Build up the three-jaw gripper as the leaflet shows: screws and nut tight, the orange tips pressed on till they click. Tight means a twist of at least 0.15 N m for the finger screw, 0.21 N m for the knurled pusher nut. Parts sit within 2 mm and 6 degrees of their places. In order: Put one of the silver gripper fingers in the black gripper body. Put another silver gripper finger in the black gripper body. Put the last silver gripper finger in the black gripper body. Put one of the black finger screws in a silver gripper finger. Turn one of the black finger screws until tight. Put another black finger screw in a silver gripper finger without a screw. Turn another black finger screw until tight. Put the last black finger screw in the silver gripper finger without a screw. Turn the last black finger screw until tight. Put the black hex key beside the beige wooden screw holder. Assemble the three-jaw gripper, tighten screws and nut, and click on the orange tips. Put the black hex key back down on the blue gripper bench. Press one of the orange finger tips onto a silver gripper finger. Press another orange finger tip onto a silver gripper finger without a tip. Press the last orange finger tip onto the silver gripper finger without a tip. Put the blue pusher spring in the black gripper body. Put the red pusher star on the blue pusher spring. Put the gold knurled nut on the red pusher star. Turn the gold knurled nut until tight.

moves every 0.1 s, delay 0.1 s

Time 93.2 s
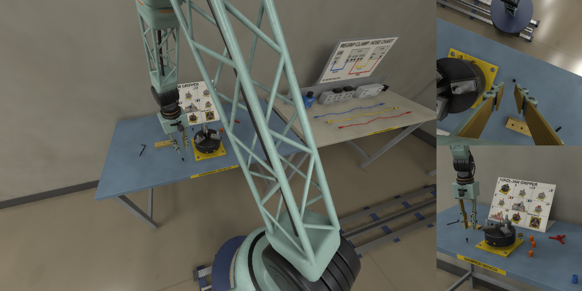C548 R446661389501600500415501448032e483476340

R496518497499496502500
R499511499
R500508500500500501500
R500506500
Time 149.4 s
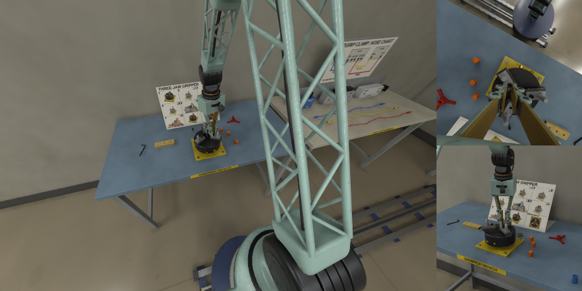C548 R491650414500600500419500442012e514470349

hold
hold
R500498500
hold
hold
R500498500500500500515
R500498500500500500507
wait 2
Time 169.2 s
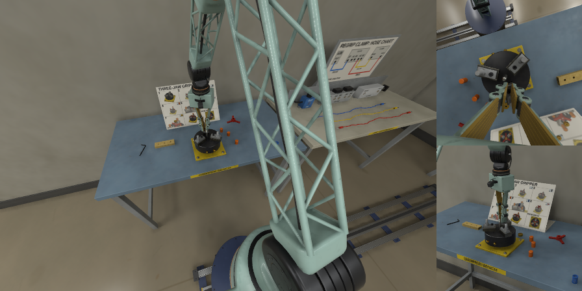C548 R478649423502600500404501529011e507474353

R499500501500521501508
R500500500501501501500
R502500499501481501500
R502500499500467500500
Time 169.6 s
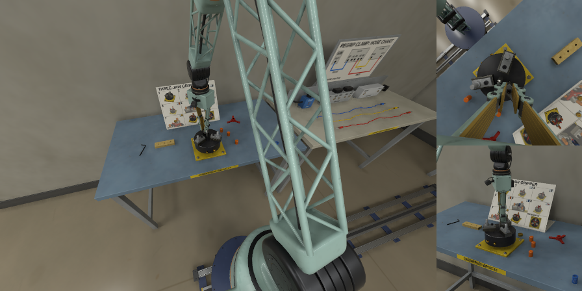C548 R478649423501600500414501552019e507475353

R503500500500461500500
R503500500500460500500
R504500500500461500500
R504500500500461500500
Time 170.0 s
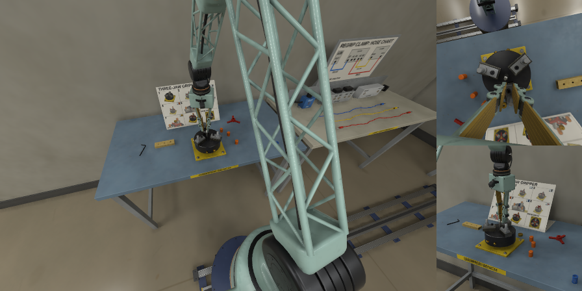C548 R479649423500600500400500498019e508474352

R503500501500461500500
R502500501500461500500
R502501502500460500500
R503500502500460500500
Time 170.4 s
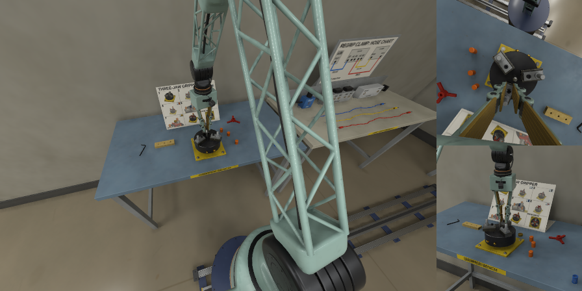C548 R480649423500600501419500441019e509474353

R502500502500464500481
R501500501500480499500
R500500501500498499500
R499500499500518500500
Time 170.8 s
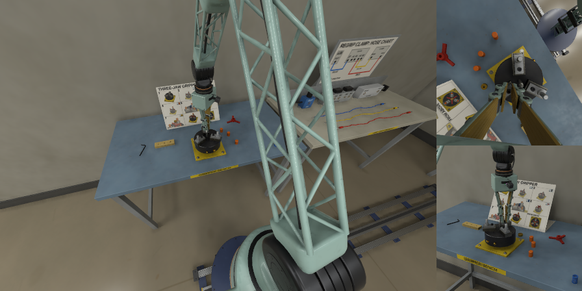C548 R481649424500600500456500410013e509474353

R498500498500534500500
R498500498500540500500
R497500498500540500500
R497500499500539501500
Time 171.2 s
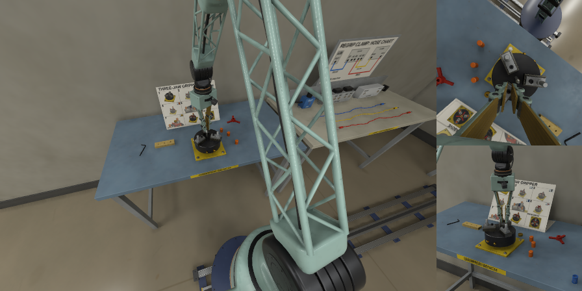C548 R481649423501600500423501436012e509474353

R497500499500539501500
R497500500500539501500
R497500500500539501500
R497500501500539501500
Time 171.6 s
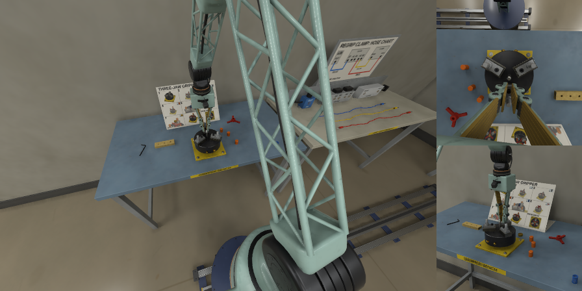C548 R479649423501600500400501492012e508474353

R497500501500539501500
R497500502500536500514
R499500501501521501507
R500500500501502501500
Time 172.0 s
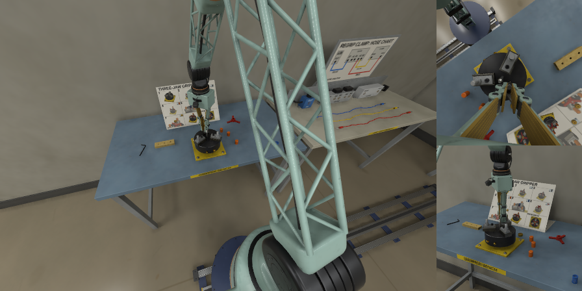C548 R478649423501600500415501552013e507475353

R502500499500481501500
R502500500500466500500
R503500499500461500500
R503500499500461500500
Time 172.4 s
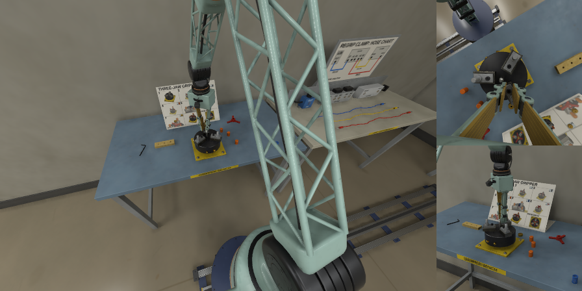C548 R478649423500600500402500521020e508474352

R504501500500460500500
R504500500500460500500
R503500501500461500500
R502500502500461500500
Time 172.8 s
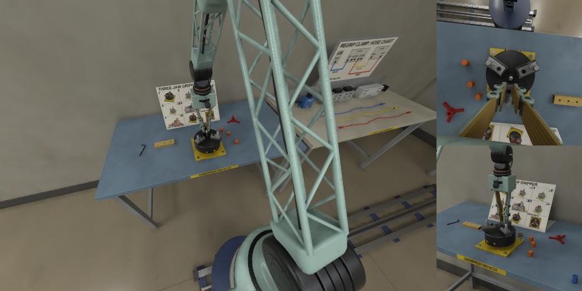C548 R480649423500600500405500468020e508474353

R502500502500461500500
R503500502500461500500
R502500502500464499500
R501500502500478499500
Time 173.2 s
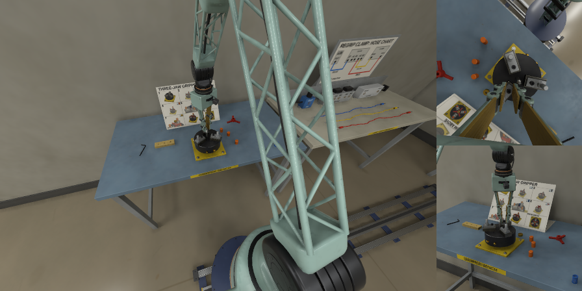C548 R481649424500600500446500416020e509474353

R500500501500493500500
hold
R500500500
R500500499500500500481
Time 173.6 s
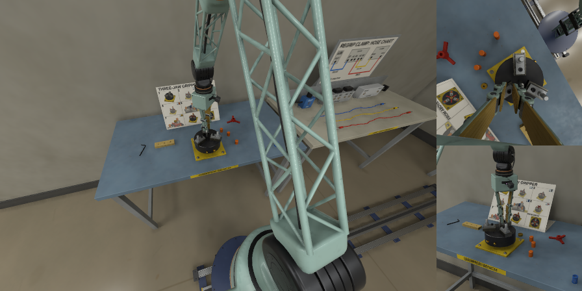C548 R481649424500600500458500409020e509474353

R500500500500501500500
R500500500500506500500
R499500499500519500500
R498500498501533500500
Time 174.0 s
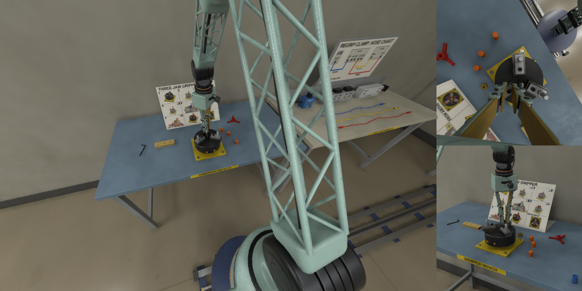C548 R481649424500600500454500411012e509474353

R498500498500539500500
R497500499500540500500
R497500499499539501500
R497500499500539501500
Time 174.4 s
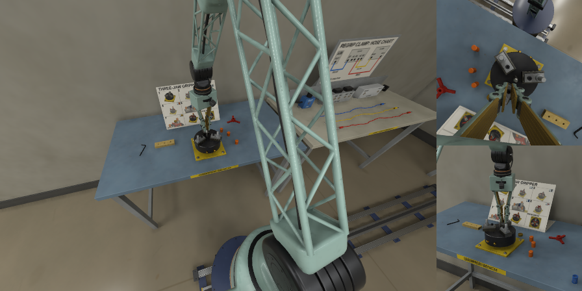C548 R480649423501600501414501448011e508474352

R497500500500540501500
R497500500500539500500
R497500501500539501500
R497500501500539501500
